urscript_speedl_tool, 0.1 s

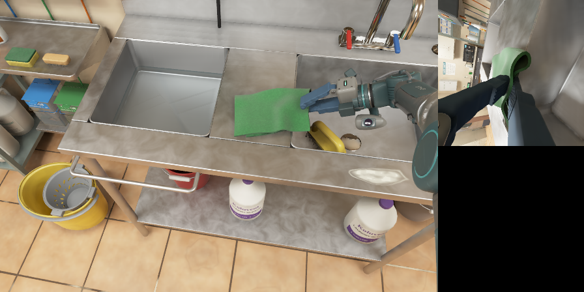R 201 720 574, -88 44 17, 43 90 -9, 5. Camera 1623, -4 85 53, 100 4 0

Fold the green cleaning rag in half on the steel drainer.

speedl(in_tool([0.000, 0.000, 0.000, 0.00, 0.00, 0.00]), a=5)
rq_move(255)
